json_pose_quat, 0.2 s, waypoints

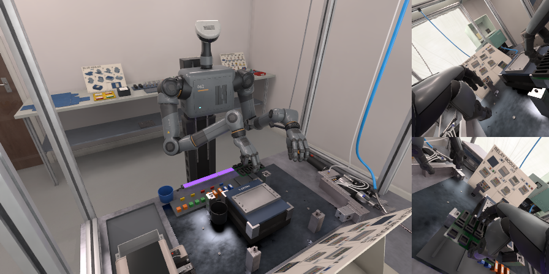R 477 17 132, -1 1 -100, 100 9 -1, 69, tips 17 4 124, 28 90 124, 6 89 125, -13 41 58. L 549 205 163, 42 -20 -88, -81 35 -47, 55, tips 17 -11 124, 27 -82 125, 6 -83 125, -16 -84 121. Base. Camera 1126 -445 692, -82 33 -47, 38 92 -3
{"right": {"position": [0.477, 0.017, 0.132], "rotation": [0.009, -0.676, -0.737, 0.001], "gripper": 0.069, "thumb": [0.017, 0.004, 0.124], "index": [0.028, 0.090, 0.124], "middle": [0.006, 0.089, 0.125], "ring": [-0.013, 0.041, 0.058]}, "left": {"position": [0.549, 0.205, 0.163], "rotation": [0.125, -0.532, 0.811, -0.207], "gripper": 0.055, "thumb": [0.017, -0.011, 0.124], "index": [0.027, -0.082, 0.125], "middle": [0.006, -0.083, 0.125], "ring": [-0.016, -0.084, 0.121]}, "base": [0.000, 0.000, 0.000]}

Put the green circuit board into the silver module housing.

{"right": {"position": [0.520, 0.000, 0.142], "rotation": [0.022, -0.676, -0.737, -0.001], "gripper": 0.054, "thumb": [0.018, 0.023, 0.123], "index": [0.027, 0.081, 0.125], "middle": [0.006, 0.079, 0.124], "ring": [-0.013, 0.042, 0.057]}, "left": {"index": [0.027, -0.083, 0.125]}}
